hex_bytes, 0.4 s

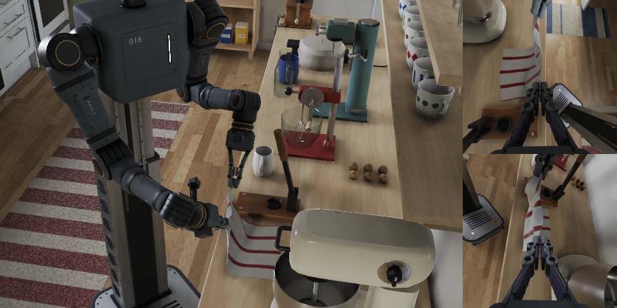R -7 998 1109, 44 70 57, 88 -45 -13, 1. L 21 999 1291, -15 84 -53, -99 -8 14, 2. Camera 2078, 1 57 82, 100 -1 0

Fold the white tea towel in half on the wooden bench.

69C966A5D8D780E8A2FFF6DC58A93A93E514895FFF
